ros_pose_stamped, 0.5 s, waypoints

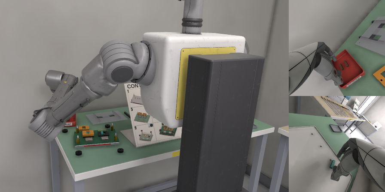R 497 -501 39, 0 0 -100, -93 -37 0, 19, tips 16 26 122, 17 76 124, 7 47 80, -11 43 71. L 724 262 72, 1 0 -100, -93 36 -1, 21, tips 15 -25 122, 17 -77 123, 7 -47 78, -11 -44 69. Base. Camera -638 564 589, 83 -48 -30, -49 -87 4
right_pose: {position: {x: 0.4973, y: -0.5007, z: 0.0389}, orientation: {x: 0.829, y: -0.559, z: -0.002, w: 0.001}}
right_gripper: {position: 0.0193}
right_thumb: {thumb_x: 0.0156, thumb_y: 0.0259, thumb_z: 0.1221}
right_index: {index_x: 0.0171, index_y: 0.0756, index_z: 0.1238}
right_middle: {middle_x: 0.0070, middle_y: 0.0472, middle_z: 0.0797}
right_ring: {ring_x: -0.0108, ring_y: 0.0435, ring_z: 0.0713}
left_pose: {position: {x: 0.7244, y: 0.2623, z: 0.0722}, orientation: {x: -0.564, y: 0.826, z: -0.002, w: 0.003}}
left_gripper: {position: 0.0211}
left_thumb: {thumb_x: 0.0155, thumb_y: -0.0247, thumb_z: 0.1220}
left_index: {index_x: 0.0170, index_y: -0.0768, index_z: 0.1234}
left_middle: {middle_x: 0.0067, middle_y: -0.0471, middle_z: 0.0783}
left_ring: {ring_x: -0.0108, ring_y: -0.0445, ring_z: 0.0690}
base: {forward: 0.0000, left: 0.0000, turn_left: 0.000}

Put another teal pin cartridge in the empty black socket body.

right_pose: {position: {x: 0.4964, y: -0.5005, z: 0.0369}, orientation: {x: 0.829, y: -0.559, z: -0.001, w: 0.000}}
right_gripper: {position: 0.0191}
right_thumb: {thumb_x: 0.0155, thumb_y: 0.0261, thumb_z: 0.1221}
right_index: {index_x: 0.0170, index_y: 0.0755, index_z: 0.1238}
right_middle: {middle_x: 0.0070, middle_y: 0.0472, middle_z: 0.0798}
right_ring: {ring_x: -0.0108, ring_y: 0.0438, ring_z: 0.0710}
left_pose: {position: {x: 0.6563, y: 0.2774, z: 0.0738}, orientation: {x: -0.429, y: 0.903, z: 0.000, w: 0.000}}
left_gripper: {position: 0.0216}
left_thumb: {thumb_x: 0.0157, thumb_y: -0.0247, thumb_z: 0.1217}
left_index: {index_x: 0.0168, index_y: -0.0769, index_z: 0.1234}
left_middle: {middle_x: 0.0068, middle_y: -0.0472, middle_z: 0.0799}
left_ring: {ring_x: -0.0108, ring_y: -0.0430, ring_z: 0.0713}
base: {forward: 0.0001, left: 0.0001, turn_left: 0.000}
